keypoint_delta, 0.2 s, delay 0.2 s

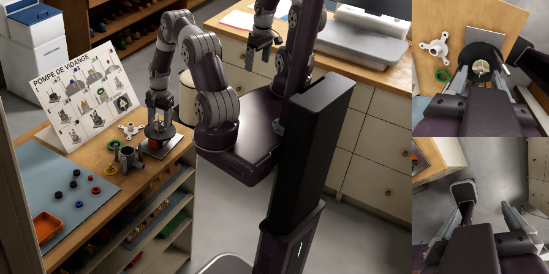R 246 850 1541, 0 100 0, 67 0 74, 94. L -112 1045 1408, 0 100 -1, 89 0 -46, 56. Base. Camera 1159, 4 62 78, 100 -6 0

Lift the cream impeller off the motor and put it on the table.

R500500500501500500501500500 L500513499500501502500500502 B500500500
